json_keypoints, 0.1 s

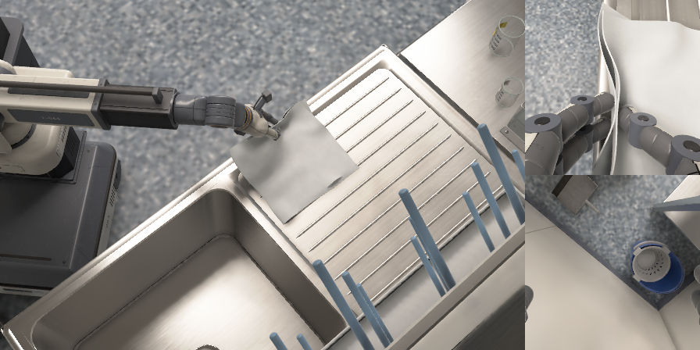R 629 23 1023, 0 0 -100, 0 100 0, 126, tips 0 -75 146, 12 74 147, -12 74 147. L -1 836 926, -34 45 -83, 72 69 8, 0, tips 0 11 147, 12 -6 148, -12 -6 148. Camera 808 888 2418, -41 -4 -91, -9 100 0
{"right": {"points": [629.2, 23.3, 1142.9, 629.0, -49.9, 1023.0, 629.1, 96.2, 1022.8], "thumb": [0.0, -74.9, 145.6], "index": [11.5, 73.6, 146.7], "middle": [-11.5, 73.6, 146.7]}, "left": {"points": [39.3, 782.6, 1024.9, 6.0, 843.4, 926.4, -8.5, 829.4, 924.8], "thumb": [0.0, 11.3, 147.2], "index": [11.5, -6.2, 148.3], "middle": [-11.5, -6.0, 147.7]}}

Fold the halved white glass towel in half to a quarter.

{"right": {"points": [629.1, 23.2, 1142.9, 629.0, -49.9, 1023.0, 629.0, 96.2, 1022.9]}, "left": {"points": [39.9, 782.6, 1024.5, 6.5, 843.3, 926.0, -7.8, 829.4, 924.4], "thumb": [0.0, -1.1, 142.3], "index": [11.5, 3.7, 144.2], "middle": [-11.5, 0.3, 144.5]}}
